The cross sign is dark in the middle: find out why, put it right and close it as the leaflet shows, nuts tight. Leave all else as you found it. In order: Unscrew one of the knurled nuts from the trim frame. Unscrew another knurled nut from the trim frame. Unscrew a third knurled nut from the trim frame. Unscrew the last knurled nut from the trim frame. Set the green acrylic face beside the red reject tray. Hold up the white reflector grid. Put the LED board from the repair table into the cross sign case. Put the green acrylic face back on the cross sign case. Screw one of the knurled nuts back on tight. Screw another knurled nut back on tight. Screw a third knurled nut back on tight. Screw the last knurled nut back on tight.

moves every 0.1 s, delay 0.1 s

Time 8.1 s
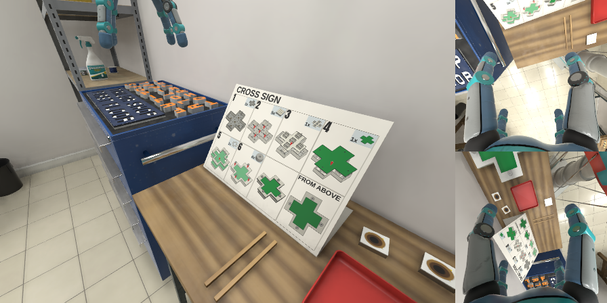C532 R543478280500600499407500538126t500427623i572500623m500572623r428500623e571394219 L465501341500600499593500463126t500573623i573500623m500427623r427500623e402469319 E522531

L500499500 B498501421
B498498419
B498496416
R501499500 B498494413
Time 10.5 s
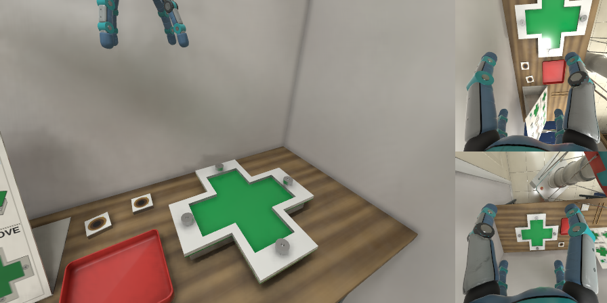C532 R544478280500600499407500538126t500427623i572500623m500572623r428500623e572394220 L465501341500600499593500463126t500573623i573500623m500427623r427500623e401469318 E522531

B500448473
B499446480
R500499500 L500499499 B499445488
B499445486
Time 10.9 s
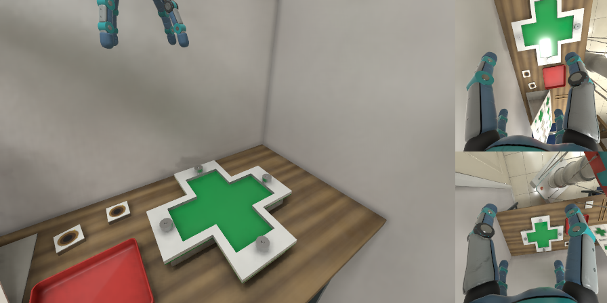C532 R544478280500600499407500538126t500427623i572500623m500572623r428500623e571394220 L465501341500600499593500463126t500573623i573500623m500427623r427500623e400469317 E522531

B499445489
L499498499
hold
hold
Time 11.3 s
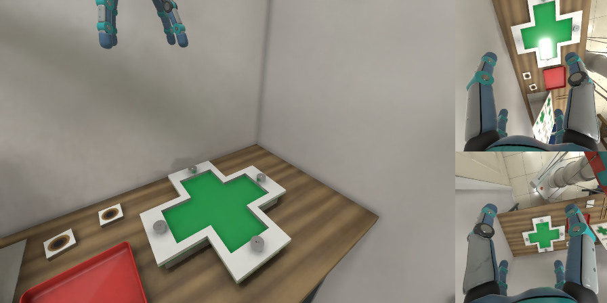C532 R544478280500600499407500538126t500427623i572500623m500572623r428500623e571394221 L465501341500600499593500463126t500573623i573500623m500427623r427500623e400469316 E522531

hold
hold
B500500500
R499500499500499499500
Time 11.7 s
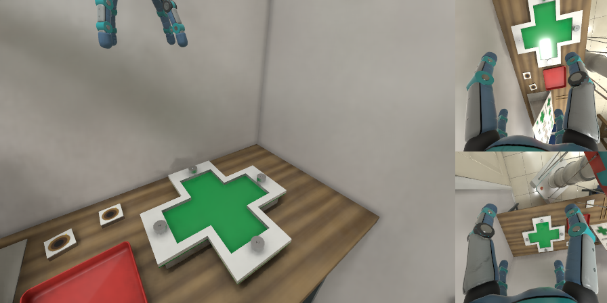C532 R544478280500600499407500538126t500427623i572500623m500572623r428500623e571394221 L464501341500600499593500463126t500573623i573500623m500427623r427500623e399469316 E522531

R500503501499498499500 L500498498
R503509504498496498500e502506511 L504499501500501500500
R503513505498495496500e504509517
R501516506498492495500e503512523 L500498498
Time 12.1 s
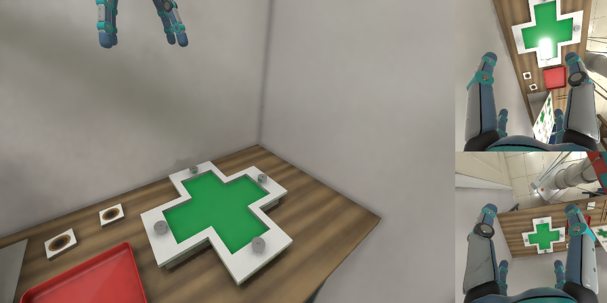C532 R544481281503600497406503534126t500427623i572500623m500572623r428500623e572396225 L465501341500600499592500462126t500573623i573500623m500427623r427500623e400469316 E522531

R499520510497490495500e502516528 L497499498
R499526513496488495500e502521532 L497500499500499500500
R498530515496486495500e502526534 L499499500
R496533515496485495500e503530536
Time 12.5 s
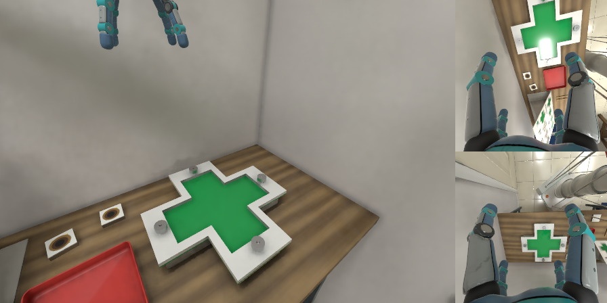C532 R545491286511599493402512518126t500427623i572500623m500572623r428500623e573405238 L465501341500600499593500462126t500573623i573500623m500427623r427500623e400469317 E522531

R493536515497485496500e504535537
R490539515497484497500e504540537 L498498498
R488542515498484498500e503545535
R485544515498484499500e503549533
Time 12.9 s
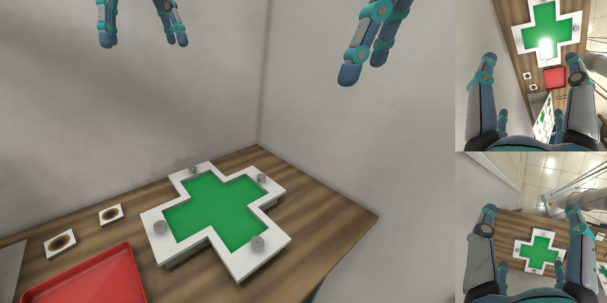C532 R542508293519598491402518494126t500427623i572500623m500572623r428500623e575422254 L465501341500600499593500463126t500573623i573500623m500427623r427500623e400469317 E522531

R482545513499485501500e503553530
R479545512500486502500e503557526
R477544510501487503500e502559521
R476543508501489505500e501558516
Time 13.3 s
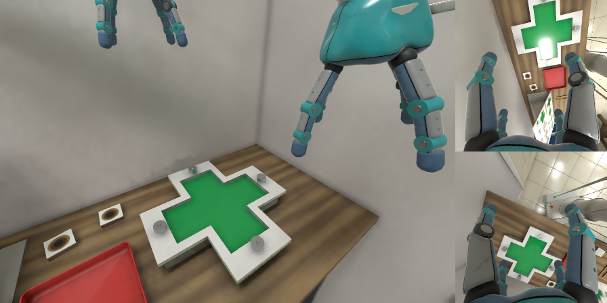C532 R534528299519598493406516472126t500427623i572500623m500572623r428500623e576446265 L465501341500600499593500463126t500573623i573500623m500427623r427500623e400469316 E522531

R475541506502492505500e500558511
R476539505502494505500e498558507
R477537503502495506500e496557503
R478533501502497506500e496553499
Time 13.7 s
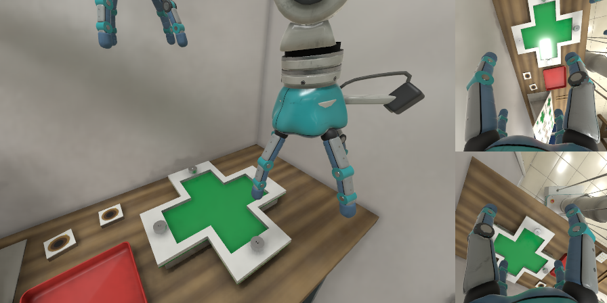C532 R523546302512599497409510460126t500427623i572500623m500572623r428500623e575471269 L465501341500600499593500463126t500573623i573500623m500427623r427500623e399469316 E522531

R481530500502499505500e495550496
R484527499502500504500e495546493
R486524499502501504500e494540492
R488521498501502504500e495534491
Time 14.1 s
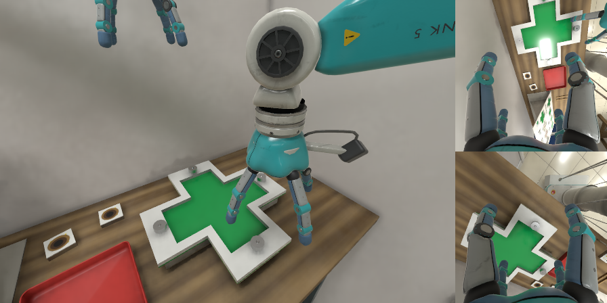C532 R515559303505600500409504459126t500427623i572500623m500572623r428500623e572491266 L465501341500600499593500463126t500573623i573500623m500427623r427500623e400469316 E522531

R490518497500502503500e494529491
R493514497500502502500e495523492
R494510497500502501500e496518493
R497507498e497512495
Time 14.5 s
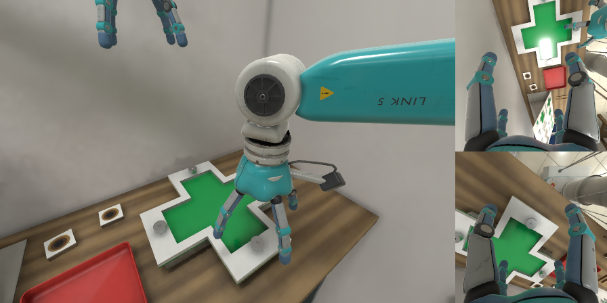C532 R511566302501600500408500462126t500427623i572500623m500572623r428500623e570501263 L465501341500600499593500463126t500573623i573500623m500427623r427500623e400469316 E522531

R498503498
hold
hold
hold
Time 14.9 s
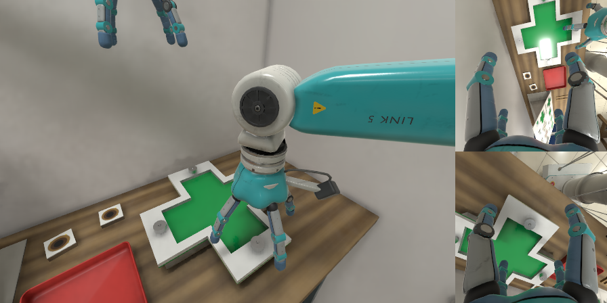C532 R510568302501600500407500462126t500427623i572500623m500572623r428500623e569502263 L465501341500600499593500463126t500573623i573500623m500427623r427500623e400469316 E522531

hold
hold
R500498499
hold
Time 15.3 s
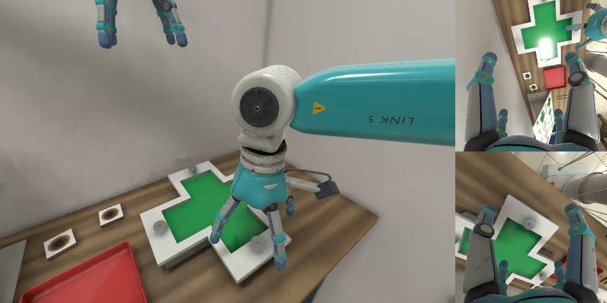C532 R510568302501600500407500462126t500427623i572500623m500572623r428500623e569502263 L465501341500600499593500463126t500573623i573500623m500427623r427500623e400469316 E522531

R500498499500501501500
hold
R499498499500500500500
Rt500505500i495500500m500495500r505500500 L500501500500501500500t500495500i495500500m500505500r505500500
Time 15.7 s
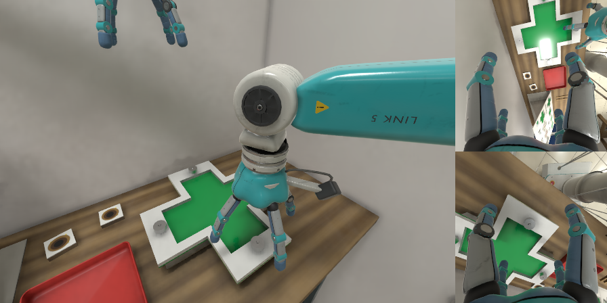C532 R510568302500600500407500463126t500427623i572500623m500572623r428500623e570502262 L465501341500600499593500463126t500573623i573500623m500427623r427500623e400469316 E522531

R500499499t500512500i488500500m500488500r512500500 L501510502500504500500t500488500i488500500m500512500r512500500e499501501
Rt500511500i489500500m500489500r511500500 L502521505500507500500t500488500i488500500m500512500r512500500e498499500
R500499499t500509499i490500499m500490499r510500499e500499500 L503530509500511500500t500491500i489500500m500511500r511500500e498498499
Rt500506499i490500499m500490499r510500499e501502500 L503537511500514500500t500494500i489500500m500511500r511500500e501506500
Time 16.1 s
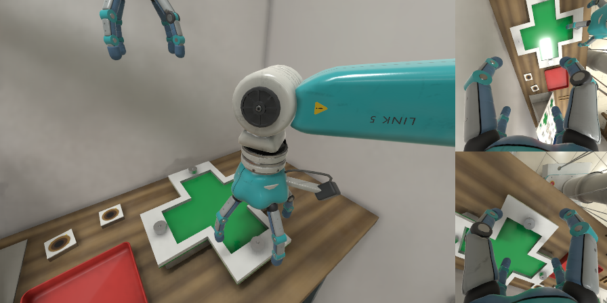C532 R510568302500600500407500463109t500439623i561500624m500561624r439500624e570503262 L465508342500600499590500456108t500561623i561500623m500439623r439500623e399470316 E522531

Rt500505500i489500500m500489500r511500500 L504542512501515500500t500495500i489500500m500511500r511500500e503517501
Rt500505500i488500500m500488500r512500500 L504545513501516500500t500495500i489500500m500511500r511500500e506521502
R500498500501500500500t500506500i488500500m500488500r512500500 L505546513500516499500t500494500i489500500m500511500r511500500
R500499499t500508500i488500500m500488500r512500500 L504546513500516500500t500493500i489500500m500511500r511500500
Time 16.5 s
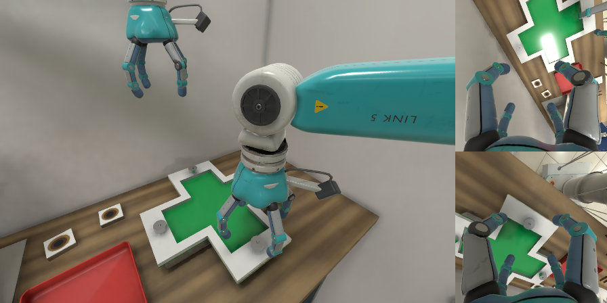C532 R510567302500600500407500463089t500446623i548500623m500548623r452500623e570502263 L467526348500600499577500436088t500554624i548500623m500452623r452500623e402476317 E522531

Rt500509500i489500500m500489500r511500500 L504545513501516500500t500492500i488500500m500512500r512500500
Rt500509500i495500500m500495500r505500500 L505545513501517499500t500491500i495500500m500505500r505500500
Rt500508500i495500500m500495500r505500500 L505546513500517499500t500491500i495500500m500505500r505500500
Rt500504500i499500500m500499500r501500500 L504545512500516500500t500489500
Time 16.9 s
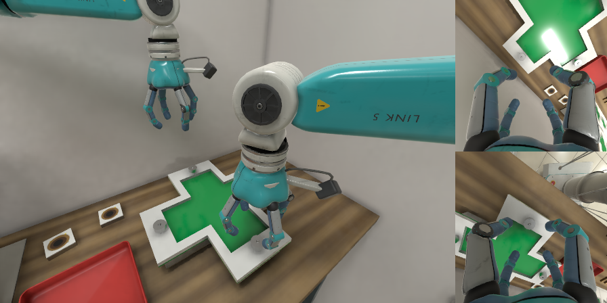C532 R510567302500600500407500463068t500457623i537500623m500537623r463500623e570502263 L469546354500600499559499419068t500544624i538500624m500462624r462500624e408486318 E522531

Rt500510499i483500496m500483496r517500496 L504540511501514500500t500491498i483500496m500517496r517500496
Rt500504500i499500500m500499500r501500500 L503534509501512500500t500497500i499500500m500501500r501500500
Rt500503500i499500500m500499500r501500500 L502526507501510500500t500499500i502500500m500498500r498500500
Rt500501500i506500501m500506501r494500501 L501518505501507500500
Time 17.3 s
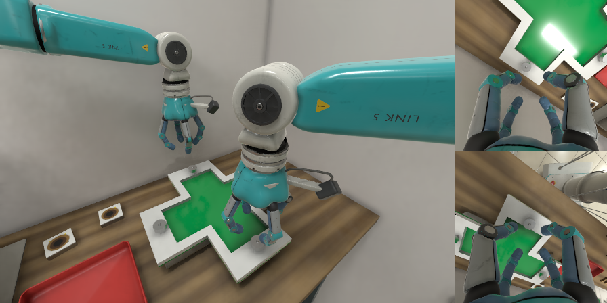C532 R510567302500600500407500463052t500464623i530500622m500530622r470500622e570502262 L471563359500600500542500409051t500535623i530500623m500470623r470500623e414493317 E522531

L501509503
Rt500501500 L500501500500501500500
hold
hold
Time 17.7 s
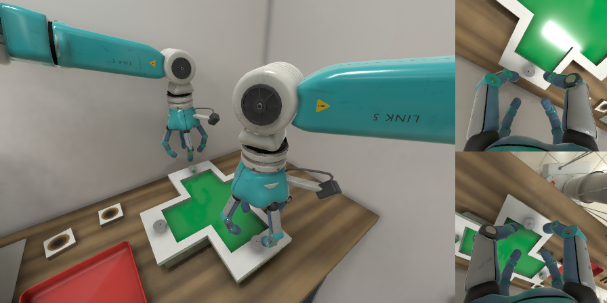C532 R510567302500600500407500463056t500465623i534500623m500534623r466500623e570502262 L471567360500600500537500407055t500535623i534500623m500466623r466500623e415494317 E522531

hold
hold
hold
L500498499
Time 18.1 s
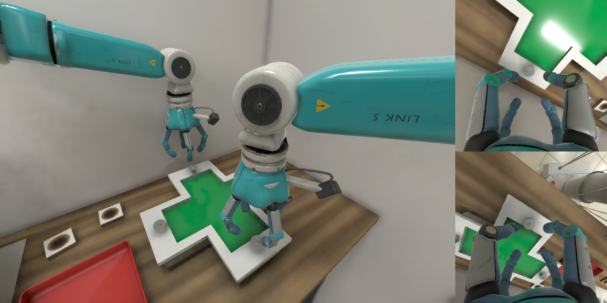C532 R510567302500600500407500463056t500465623i534500623m500534623r466500623e570502262 L471567360500600500537500407055t500535623i534500623m500466623r466500623e415494317 E522531

L500497499
hold
hold
R500500499 L500500498
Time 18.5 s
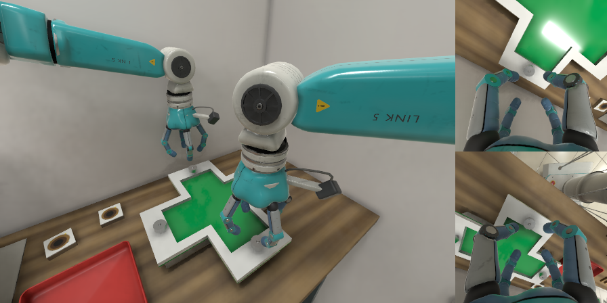C532 R510567302500600500407500463056t500465623i534500623m500534623r466500623e570502262 L471567360500600500537500407055t500535623i534500623m500466623r466500623e415494317 E522531

R501507499 L502507498
R503516498 L505515497
R505522498 L506520497
R505523499 L507521496
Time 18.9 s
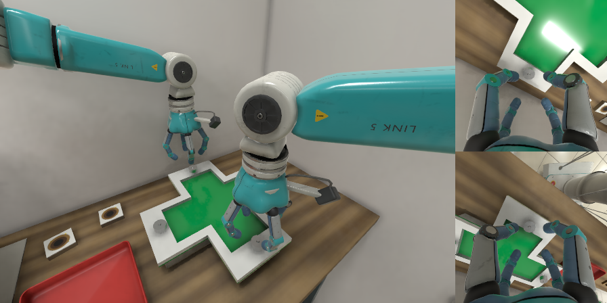C532 R511572301500600500407500463056t500465623i534500623m500534623r466500623e570505261 L473571359500600500537500407055t500535623i534500623m500466623r466500623e418497317 E522531

R504520498 L505519496
R502515498 L504514497
R501508499 L502507498
hold
